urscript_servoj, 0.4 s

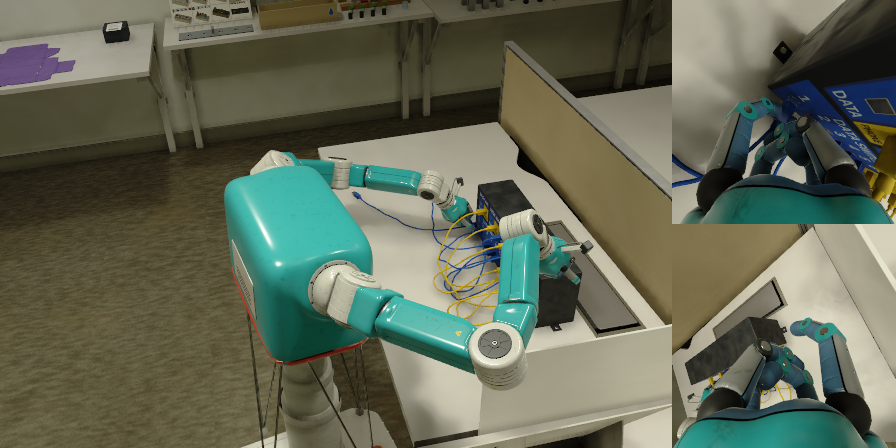R joints 65 78 -39 118 -112 82 54, 531 -334 1023, 64 0 -77, -77 0 -64, 0, tips 0 18 95, 18 0 123, 0 -16 67, -18 0 123. L joints 50 42 -48 86 -143 61 39, 634 237 757, 61 -9 -78, 77 -15 62, 0, tips 0 -18 95, 12 0 121, 0 16 67, -11 0 121. Torso joints 358. Base. Camera -305 -1257 2014, 26 77 -58, 93 -36 -7
servoj([1.1397, 1.3669, -0.6751, 2.0536, -1.9469, 1.4264, 0.9342]) # right
rq_move(255) # right
set_thumb([0.000, 0.018, 0.095]) # right
set_index([0.018, 0.000, 0.123]) # right
set_middle([0.000, -0.016, 0.067]) # right
set_ring([-0.018, 0.000, 0.123]) # right
servoj([0.8709, 0.7271, -0.8356, 1.4925, -2.4995, 1.0619, 0.6848]) # left
rq_move(255) # left
set_thumb([0.000, -0.018, 0.095]) # left
set_index([0.012, 0.000, 0.121]) # left
set_middle([0.000, 0.016, 0.067]) # left
set_ring([-0.011, 0.000, 0.121]) # left
set_torso([0.358])
set_base([0.000, 0.000, 0.0000])

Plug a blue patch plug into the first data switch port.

servoj([1.1400, 1.3644, -0.6766, 2.0495, -1.9479, 1.4258, 0.9319]) # right
set_thumb([0.000, 0.024, 0.085]) # right
set_middle([0.000, -0.016, 0.076]) # right
servoj([0.8950, 0.6998, -0.8399, 1.4297, -2.4913, 1.0424, 0.6624]) # left
set_thumb([0.000, -0.023, 0.085]) # left
set_index([-0.002, 0.000, 0.113]) # left
set_middle([0.000, 0.016, 0.075]) # left
set_ring([0.002, 0.000, 0.113]) # left
set_base([0.000, 0.000, -0.0002])
